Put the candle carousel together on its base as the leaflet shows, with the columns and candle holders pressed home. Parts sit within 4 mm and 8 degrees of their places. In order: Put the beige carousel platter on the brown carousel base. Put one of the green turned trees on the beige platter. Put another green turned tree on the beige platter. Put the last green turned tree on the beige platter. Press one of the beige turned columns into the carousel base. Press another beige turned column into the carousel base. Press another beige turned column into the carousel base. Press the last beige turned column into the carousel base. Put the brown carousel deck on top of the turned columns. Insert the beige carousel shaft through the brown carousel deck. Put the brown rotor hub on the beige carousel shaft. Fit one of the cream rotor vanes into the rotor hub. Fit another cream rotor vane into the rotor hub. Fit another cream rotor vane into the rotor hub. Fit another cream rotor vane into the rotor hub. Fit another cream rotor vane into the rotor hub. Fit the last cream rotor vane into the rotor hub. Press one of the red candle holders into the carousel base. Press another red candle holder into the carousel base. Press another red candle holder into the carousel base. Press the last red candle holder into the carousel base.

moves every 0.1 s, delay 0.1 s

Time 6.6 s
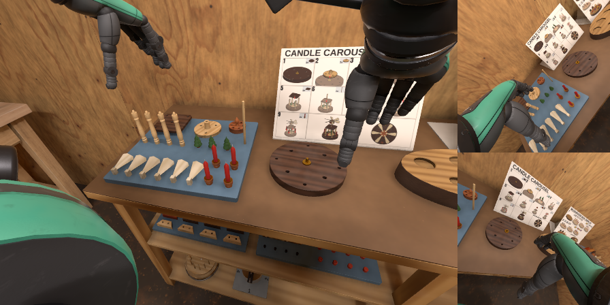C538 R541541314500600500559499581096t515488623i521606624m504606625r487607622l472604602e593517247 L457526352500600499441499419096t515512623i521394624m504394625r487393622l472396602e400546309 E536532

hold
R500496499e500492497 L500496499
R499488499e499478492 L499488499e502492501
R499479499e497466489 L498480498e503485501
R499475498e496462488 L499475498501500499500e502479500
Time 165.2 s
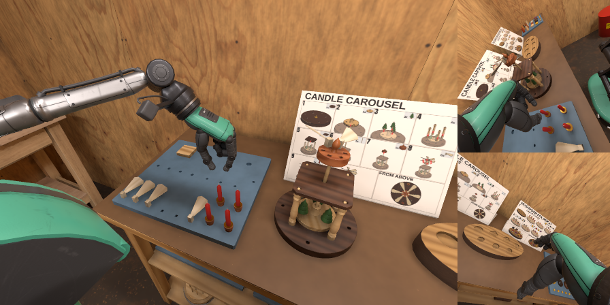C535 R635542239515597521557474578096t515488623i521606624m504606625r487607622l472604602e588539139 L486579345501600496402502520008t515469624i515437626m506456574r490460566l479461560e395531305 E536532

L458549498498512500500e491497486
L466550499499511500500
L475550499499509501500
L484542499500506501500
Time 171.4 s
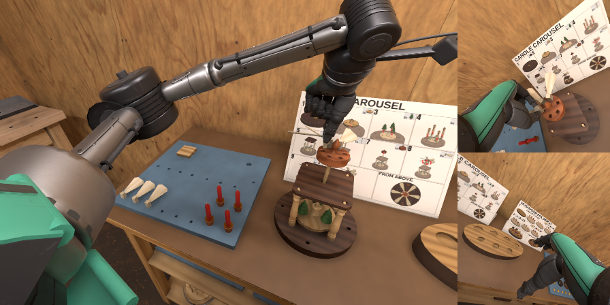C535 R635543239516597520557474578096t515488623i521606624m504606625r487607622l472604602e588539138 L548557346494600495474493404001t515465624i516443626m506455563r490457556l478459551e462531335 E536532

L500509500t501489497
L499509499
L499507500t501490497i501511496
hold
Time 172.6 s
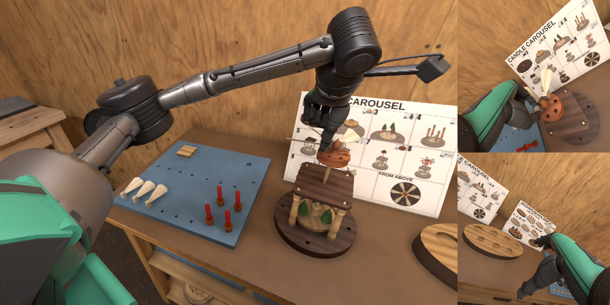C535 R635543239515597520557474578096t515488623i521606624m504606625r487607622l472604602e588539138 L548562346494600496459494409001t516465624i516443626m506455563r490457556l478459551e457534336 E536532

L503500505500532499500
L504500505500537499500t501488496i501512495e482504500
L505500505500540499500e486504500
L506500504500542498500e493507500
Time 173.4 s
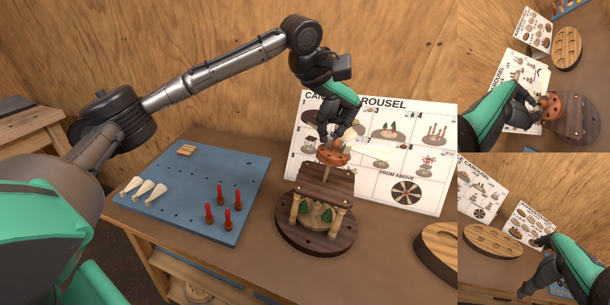C535 R635542239516597521557474578096t515488623i521606624m504606625r487607622l472604602e588539138 L552561349496600501400496499001t516465624i516443625m506455563r490457556l478459551e454539336 E536532

L509501497499543499500
L508500496499543499500
L507500494499542499500
L506500493499540500500
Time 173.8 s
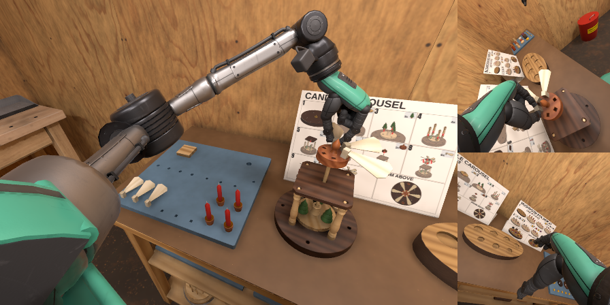C535 R635542239516597520557474578096t515488623i521606624m504606625r487607622l472604602e588539138 L556561348498600502419498559001t516465624i516443625m506455563r490457556l478459551e469539334 E536532

L504500493499538500500
L503500493499533500500
L502500494500527500500
L501500496500520501500
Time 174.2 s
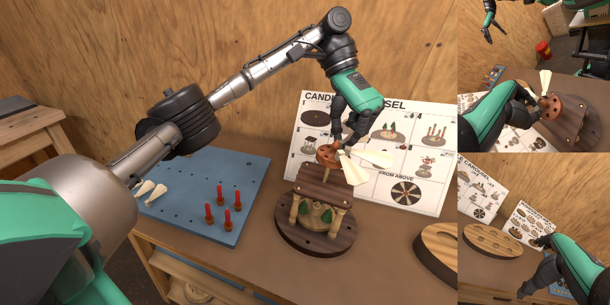C535 R635542239516597520557474578096t515488623i521606624m504606625r487607622l472604602e588539138 L558561345500600500460500592001t515464624i516443625m506455563r490457556l478459551e485535329 E536532

L501500497500513501500
L500500499
L499500501500498500500
L499500502500495500500
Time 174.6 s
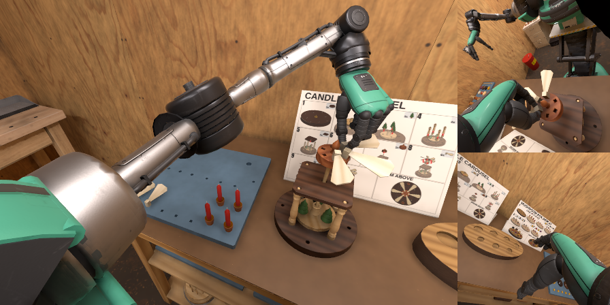C535 R635542239516597520557474578096t515488623i521606624m504606625r487607622l472604602e588539139 L558561344499600500475499597001t515464624i516443625m506455563r490457556l478459551e488534328 E536532

L499500501500496500500
L500500500
hold
hold
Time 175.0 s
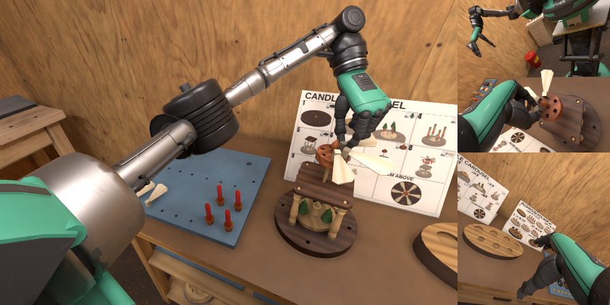C535 R635542239516597520557474578096t515488623i521606624m504606625r487607622l472604602e588539138 L558561344499600500471500596001t515464624i516443625m506455563r490457556l478459551e488534328 E536532

Lt502487496i502513496
Lt501493498i501507498
Lt500501500i500501500
Li500499500
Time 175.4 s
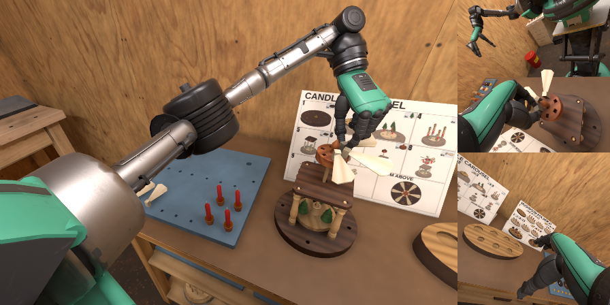C535 R635542239516597520557474578096t515488623i521606624m504606625r487607622l472604602e588539138 L558561344499600500471500596001t515464624i516442626m506455563r490457556l478459551e488534328 E536532

Lt500502500i500498500
Lt500502500
Lt500503500i499497500
hold
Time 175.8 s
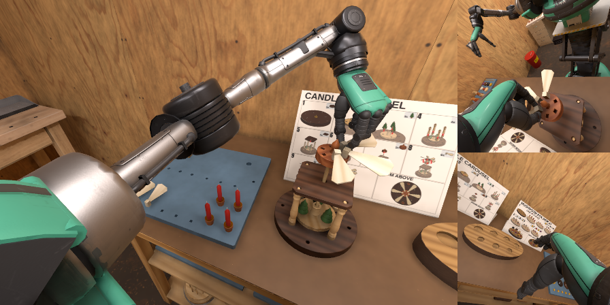C535 R635542239516597520557474578096t515488623i521606624m504606625r487607622l472604602e588539138 L558561344499600500471500596005t515467624i516440626m506455563r490457556l478459551e487534328 E536532

Lt500501500m500500502r500501502l500501501
Li500498499m500501506r500500504l501502505
Lm500501504r500501505l500501504
L500499500t500501500i500499500m500501507r500501503l500501503
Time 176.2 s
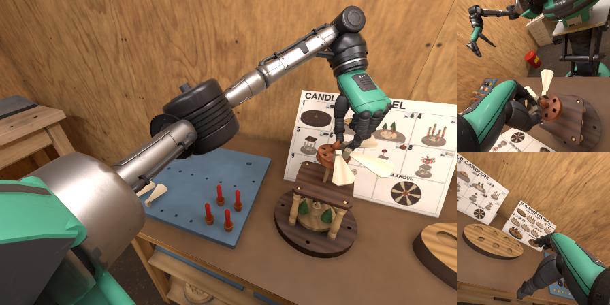C535 R635542239516597520557474578096t515488623i521606624m504606625r487607622l472604602e588539138 L558561344499600500471500596007t515469624i515438625m507456567r490457559l478460553e488534328 E536532

L500498500r500503504l500501504
L500496500m500500505r500502504l501501504e499494500
L500494500l501500504
L499490500m500500502r500500502
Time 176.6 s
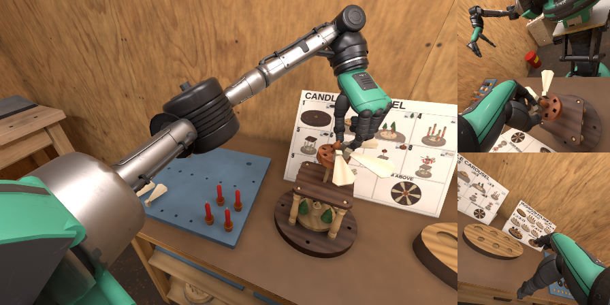C535 R635542239516597520557474578096t515488623i521606624m504606625r487607622l472604602e588539138 L558560345499600500471499596008t515470624i515436626m507456572r490460564l479461558e487533328 E536532

L498485499r500500502
L491482500500498500500
L480482502500497500500
L466489505500495500500e462502516
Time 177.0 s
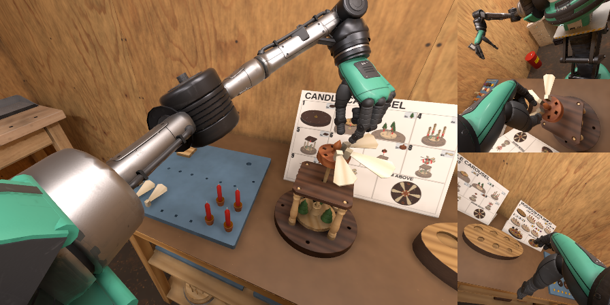C535 R635542239515597520557474578096t515488623i521606624m504606625r487607622l472604602e588539139 L555554345499600500469499595008t515470624i515437626m507456574r490460566l479461559e483531330 E536532

L453498506500494500500e445507518
L445508507499492500500e437513515
L442514507498490501500e435517508
L442518507498489501500e435516501
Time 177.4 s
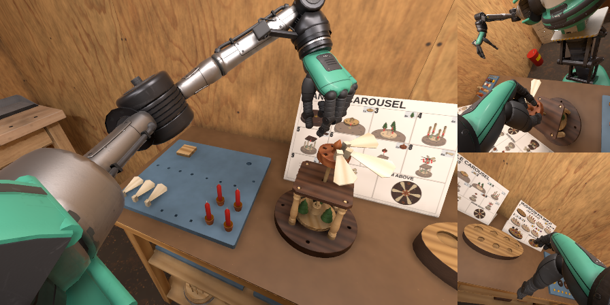C535 R635542238515597520557474578096t515488623i521606624m504606625r487607622l472604602e588539138 L535554347499600500459499591008t515470624i515437626m507456574r490460566l479461559e457536336 E536532

L442521507499489501500
L443523506499488501500
L443524506498487501500
L444526507498487500500
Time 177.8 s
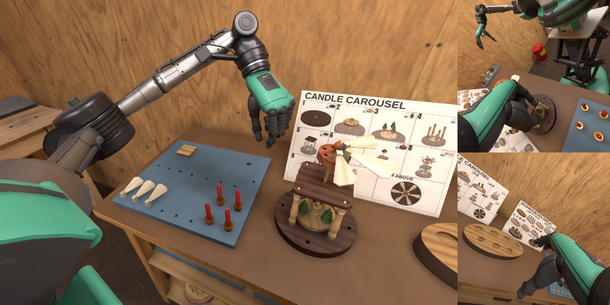C535 R635542239515597521557474578096t515488623i521606624m504606625r487607622l472604602e588539138 L510563350498600499444500583008t515470624i515437626m507456574r490460566l479461559e430541331 E536532

L445526507499487500500
L445527506499487501500
L446527506499487501500
L446528507499488501500
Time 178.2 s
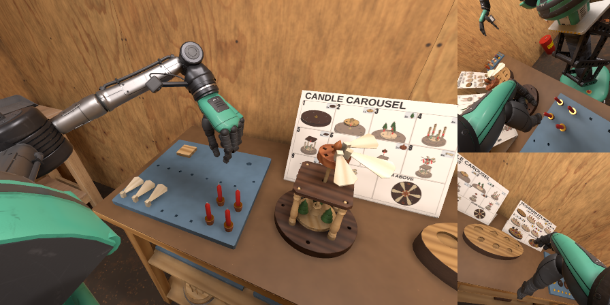C535 R635542239515597521557474578096t515488623i521606624m504606625r487607622l472604602e588539138 L486575353498600497428501570008t515470624i515437626m507456574r490460566l479461559e408539319 E536532

L447529507499488500500
L447530506499488500500
L447531506499489500500
L448532506499489500500e484491479
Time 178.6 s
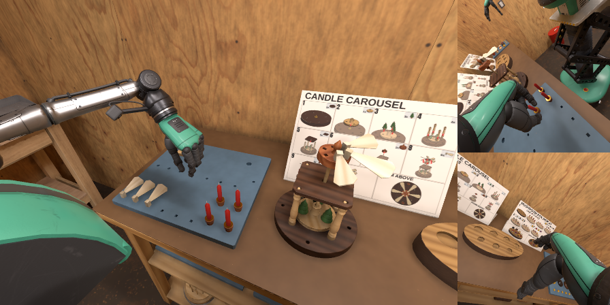C535 R635542239515597521557474578096t515488623i521606624m504606625r487607622l472604602e588539138 L463588355499600495417502555008t515470624i515437626m507456574r490460566l479461559e396532306 E536532

L449533506499490501500e489493483
L454532506500492500500e493495489
L459531505500493500500
L469526504500495500500
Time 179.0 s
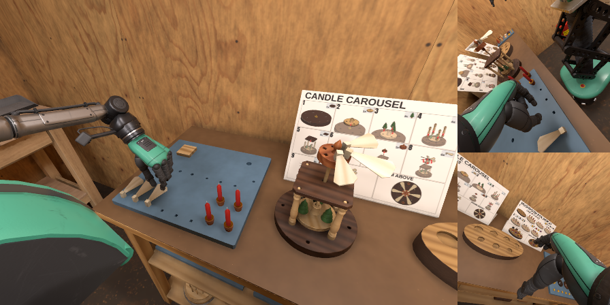C535 R635542239516597521557474578096t515488623i521606624m504606625r487607622l472604602e588539138 L442603358500600494410503543008t515470624i515437626m507456574r490460566l479461559e393530301 E536532

L479521502500497501500
L490513501
L496506500
L500501500
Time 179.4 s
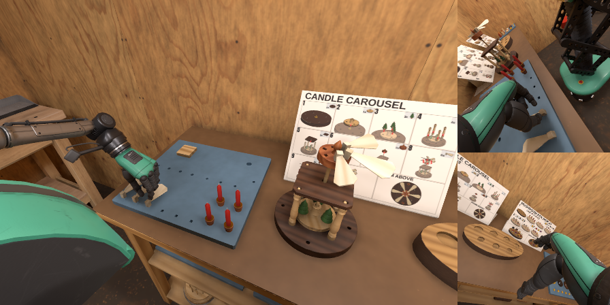C535 R635542239516597520557474578096t515488623i521606624m504606625r487607622l472604602e588539138 L434611358500600493408503539008t515470624i515437626m507456574r490460566l479461559e393531301 E536532

hold
hold
hold
L500506501499499500500t501501501i500499500
L500512501499499499500
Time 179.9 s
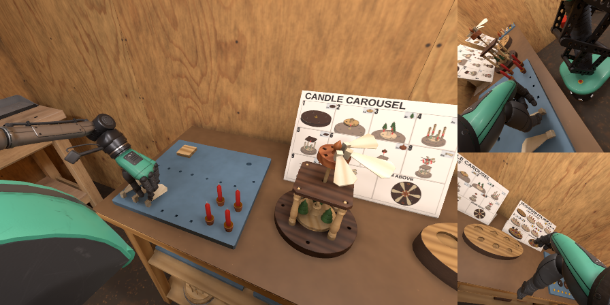C535 R635542239516597520557474578096t515488623i521606624m504606625r487607622l472604602e588539139 L434612359500600493408503539008t515470624i515437626m507456574r490460566l479461559e393531302 E536532

L500512501t500501500
L500509500500499500500
hold
hold
